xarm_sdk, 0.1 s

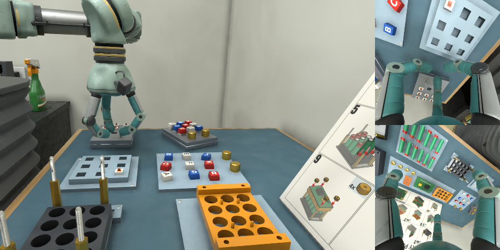R 419 -293 1076, 0 0 -100, 0 100 0, 142, tips 0 -82 147, 71 41 147, -71 41 147. L 380 82 852, -1 0 -100, -61 -79 0, 25, tips 0 21 133, 18 -10 132, -18 -10 133. Camera 456 -429 1025, 15 95 -28, 99 -15 4
right.set_servo_cartesian([419.3, -293.1, 1075.7, 180.0, -0.2, -180.0])
right.set_gripper_position(850)
right.move_thumb(0.0, -81.8, 146.7)
right.move_index(70.7, 40.7, 146.7)
right.move_middle(-70.7, 40.7, 146.7)
left.set_servo_cartesian([379.9, 82.5, 851.8, -180.0, 0.4, -37.7])
left.set_gripper_position(149)
left.move_thumb(0.0, 20.6, 132.5)
left.move_index(17.6, -9.8, 132.2)
left.move_middle(-18.0, -10.3, 132.8)

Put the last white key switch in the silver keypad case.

right.set_servo_cartesian([419.0, -293.3, 1075.8, 180.0, -0.1, -180.0])
left.set_servo_cartesian([395.6, 8.5, 846.6, -180.0, -0.2, -13.8])
left.set_gripper_position(148)
left.move_thumb(0.0, 20.1, 132.4)
left.move_index(16.9, -9.3, 132.1)
left.move_middle(-17.8, -10.1, 132.7)
